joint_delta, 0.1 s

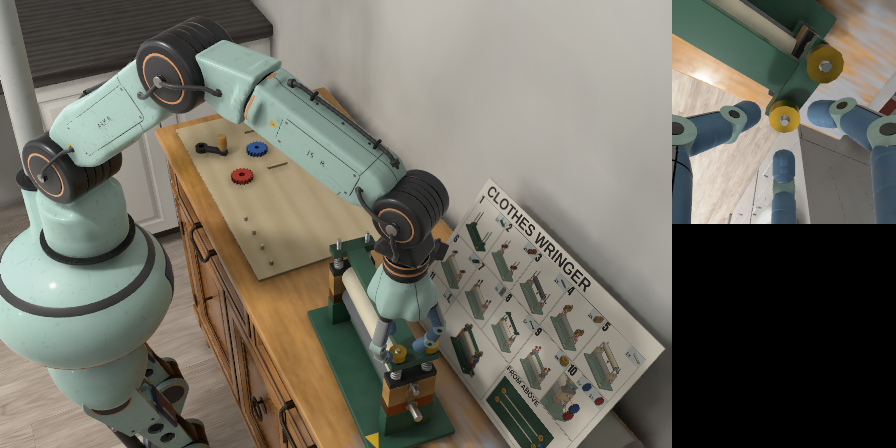R joints 58 40 70 4 68 35, 331 -515 236, 1 -1 -100, -7 -100 0, 39, tips 0 -27 147, 24 14 147, -25 14 147. Torso joints 322. Base. Camera -50 -1070 1061, 33 67 -67, 90 -44 1

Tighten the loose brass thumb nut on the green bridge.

R503494512501494456499t500500500i501500500m501500500 B500500500
